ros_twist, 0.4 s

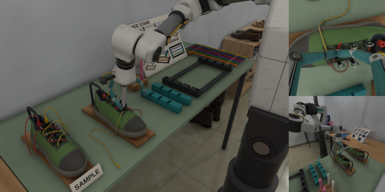R 491 -29 912, 24 -10 -97, 69 -68 24, 70, tips 0 -5 199, 4 3 198, -99 57 192. Camera -10 487 1419, 51 -67 -54, -80 -61 1

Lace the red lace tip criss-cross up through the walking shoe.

twist: {linear: {x: 0.003, y: 0.002, z: 0.000}, angular: {x: 0.00, y: 0.00, z: 0.08}}
gripper: {position: 0.068}
thumb: {thumb_x: 0.000, thumb_y: 0.006, thumb_z: -0.004}
index: {index_x: -0.007, index_y: -0.013, index_z: -0.006}
middle: {middle_x: 0.000, middle_y: 0.000, middle_z: 0.000}
